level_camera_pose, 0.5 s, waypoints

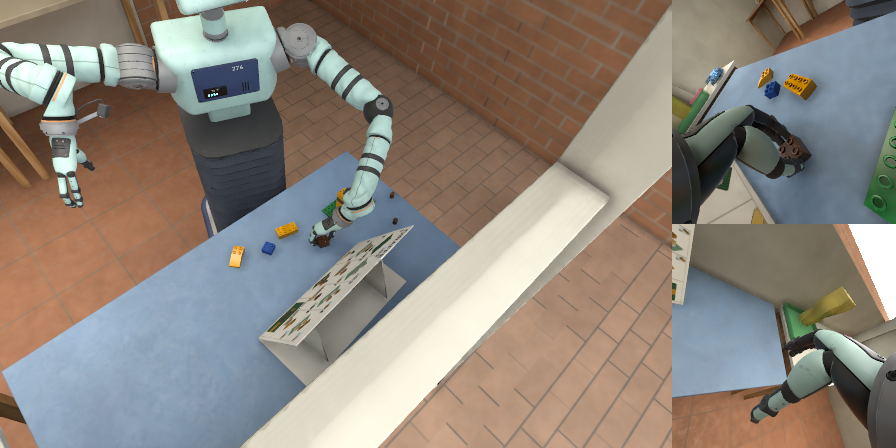R -500 752 579, 0 100 0, 2 0 -100, 81, tips 13 -10 103, 18 89 104, 3 89 105. L 23 1135 693, 0 100 0, 95 0 33, 28, tips 13 -17 105, 18 -58 105, 4 -58 106. Camera 1156, 5 83 55, 100 -6 0
R375688395500600500502500400081t500500500i500500500m500500500 L506784423500600500595500533028t500500500i500500500m500500500

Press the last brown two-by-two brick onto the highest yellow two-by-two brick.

L506782423500600500595500533012t501484496i499511497m500508497
